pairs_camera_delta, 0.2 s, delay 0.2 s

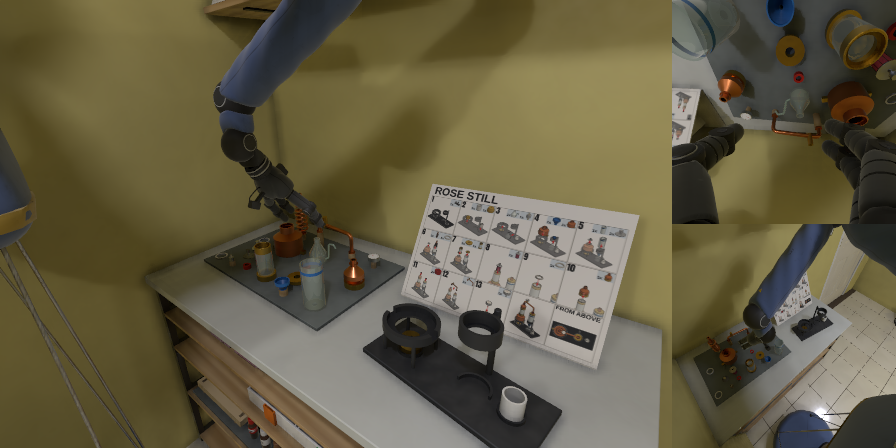R -94 -21 946, 45 58 68, -73 -20 65, 105, tips 0 -65 177, 15 63 178, -15 63 178. Base. Camera 535, -5 -92 -38

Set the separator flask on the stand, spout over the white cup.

position x=-19 y=+2 z=+28 rotation rx=+3.5 ry=-1.4 rz=-1.8 thumb thumb_x=+0 thumb_y=+0 thumb_z=+0 index index_x=+0 index_y=+0 index_z=+0 middle middle_x=+0 middle_y=+0 middle_z=+0 | base forward=+0 left=+0 turn_left=+0.0
